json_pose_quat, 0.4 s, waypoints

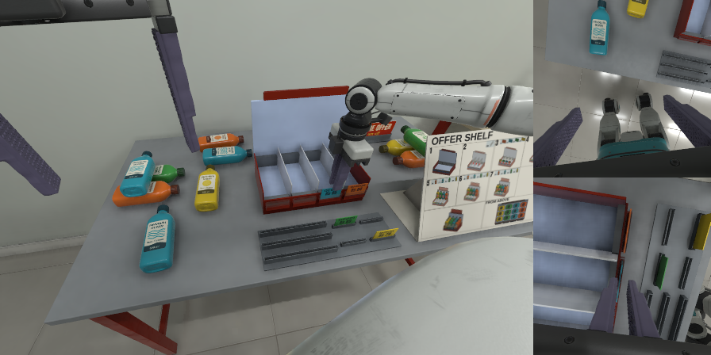R 420 -439 115, 0 0 -100, -94 34 0, 16. L 373 -1 412, 0 0 -100, 0 -100 0, 128. Base. Head -30 43. Camera 142 -41 549, 63 -37 -68, -50 -87 0
{"right": {"position": [0.420, -0.439, 0.115], "rotation": [0.001, -0.575, 0.818, 0.000], "gripper": 0.016}, "left": {"position": [0.373, -0.001, 0.412], "rotation": [0.000, -1.000, 0.000, 0.000], "gripper": 0.128}, "base": [0.000, 0.000, 0.000], "head": [-0.524, 0.752]}

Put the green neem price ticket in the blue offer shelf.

{"right": {"position": [0.365, -0.429, 0.115], "rotation": [0.001, -0.572, 0.820, -0.001]}, "head": [-0.525, 0.752]}
